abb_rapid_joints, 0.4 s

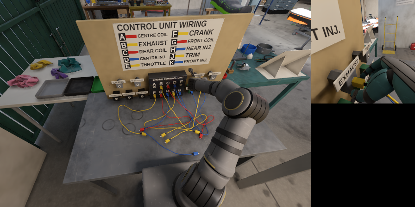R joints 48 43 43 94 67 -43 -9, 636 -224 174, 77 0 -64, 1 -100 0, 18, tips 12 18 104, 13 61 105, 5 36 62. Torso joints 587. Base. Head -8 49. Camera 17 147 707, 65 -9 -75, -14 -99 0
MoveAbsJ [48.3,43.3,43.2,94.0,66.8,-42.6,-9.4], vmax, fine, tool0;
g_MoveTo 18.0;
Set_thumb [12.5,17.8,104.2];
Set_index [12.7,60.9,105.3];
Set_middle [5.5,36.0,61.9];
Set_torso [587.2];
Set_base [0.0,0.0,0.0];
Set_head [-8.1,49.0];

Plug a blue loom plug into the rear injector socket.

MoveAbsJ [53.2,30.3,47.6,110.6,71.2,-49.9,0.9], vmax, fine, tool0;
g_MoveTo 18.3;
Set_thumb [12.0,18.2,104.2];
Set_index [12.6,60.7,105.3];
Set_middle [5.5,36.1,62.1];
Set_base [0.0,-0.2,0.0];
